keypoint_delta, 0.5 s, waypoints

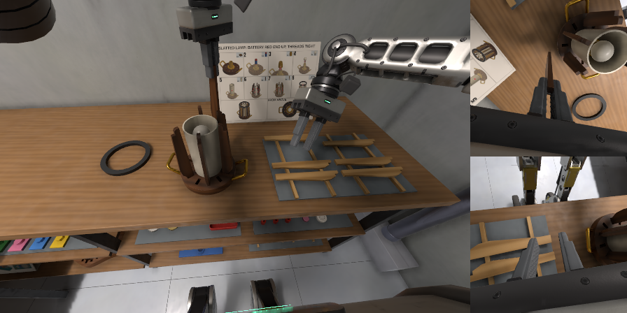R 169 278 296, -30 80 -51, -92 -38 -6, 31. L -58 154 428, 0 100 0, -64 0 -76, 7. Base. Head -5 48. Camera 427, 0 74 67, 100 0 0

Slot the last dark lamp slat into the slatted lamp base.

R478500489527516532537516496 L421510490505500504491500496 B500500500
